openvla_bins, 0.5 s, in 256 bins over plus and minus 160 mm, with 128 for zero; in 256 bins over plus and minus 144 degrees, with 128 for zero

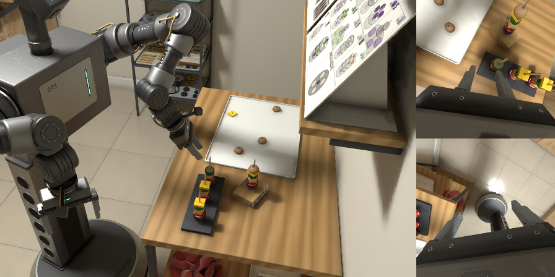R -345 212 1036, -3 77 63, -89 27 -36, 110. L -33 44 1390, 52 67 53, -1 63 -78, 44. Base. Camera 1053, 3 -77 -63

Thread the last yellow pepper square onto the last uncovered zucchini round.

128 128 128 128 128 128 255 161 81 208 128 120 121 103 128 128 128
